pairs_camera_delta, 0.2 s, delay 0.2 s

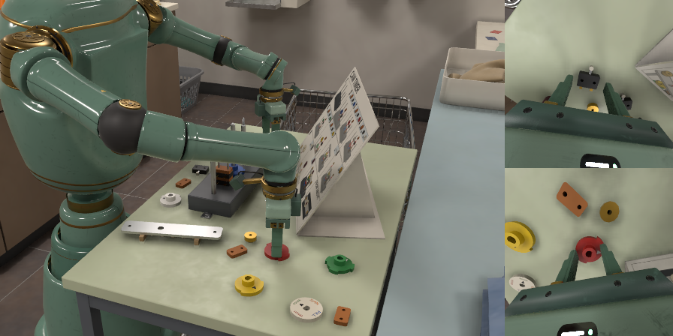R 50 158 1127, -1 90 44, 5 -44 90, 41. L 53 -88 1607, -1 90 44, 35 41 -84, 57. Base. Camera 662, 0 -90 -44

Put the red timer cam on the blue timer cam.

R: position x=+0 y=-2 z=-2 grip=-30 | L: position x=+0 y=+0 z=+0 | base forward=+0 left=+0 turn_left=+0.0
